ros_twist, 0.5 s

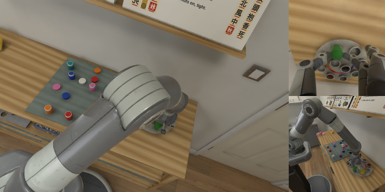R 534 -314 79, 9 0 -100, -8 100 -1, 36, tips 0 -31 176, 30 94 177, 0 28 178, -30 94 177. Base. Camera 85 -201 926, 57 1 -82, 29 -94 19

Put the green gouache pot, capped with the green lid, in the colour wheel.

twist: {linear: {x: -0.001, y: 0.001, z: -0.016}, angular: {x: 0.00, y: 0.00, z: 0.00}}
gripper: {position: 0.021}
thumb: {thumb_x: 0.000, thumb_y: 0.000, thumb_z: 0.000}
index: {index_x: 0.000, index_y: 0.000, index_z: 0.000}
middle: {middle_x: 0.000, middle_y: 0.000, middle_z: 0.000}
ring: {ring_x: 0.000, ring_y: 0.000, ring_z: 0.000}
cmd_vel: {linear: {x: 0.000, y: 0.000}, angular: {z: 0.000}}
